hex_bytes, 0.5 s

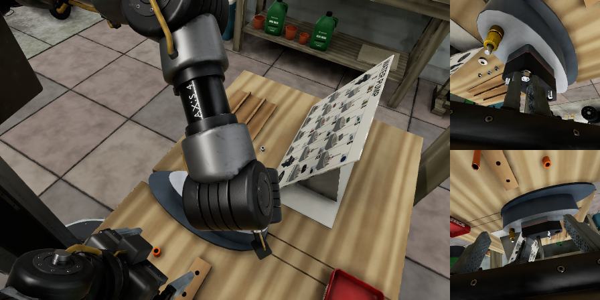R -84 477 157, 35 81 47, -80 0 60, 110. L 43 521 290, -7 88 46, -99 0 -15, 12. Base. Camera 1468, 4 77 63, 100 -5 0

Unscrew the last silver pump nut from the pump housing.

80080080080080080000380B7FC8005BA8033CFFFC800800800
